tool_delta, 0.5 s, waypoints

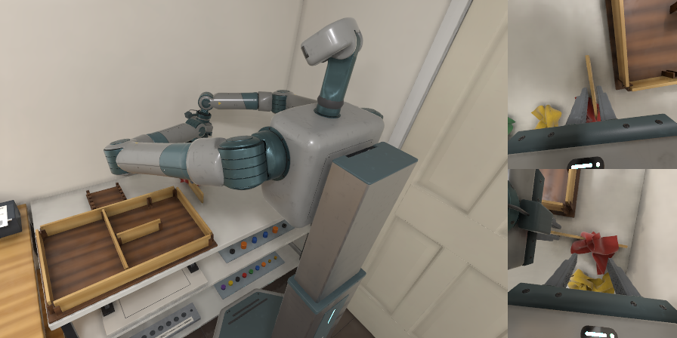R -196 719 1156, -16 98 -13, -60 1 80, 70. L -176 783 1027, 0 100 0, -83 0 -56, 21. Base. Camera 855, 7 56 83, 99 -12 0

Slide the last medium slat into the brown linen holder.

R500500524499500500500 L500500500 B500500500
